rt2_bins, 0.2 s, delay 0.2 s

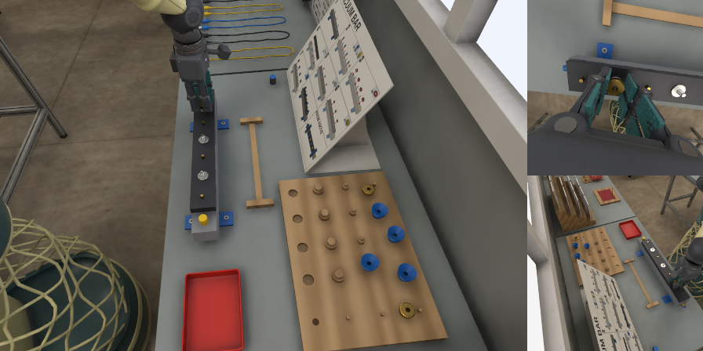R 703 -39 104, 0 0 -100, -59 -80 0, 24. Camera 485 -692 668, 31 52 -80, 84 -54 -3

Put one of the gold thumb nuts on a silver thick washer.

0 128 128 128 128 128 54 255
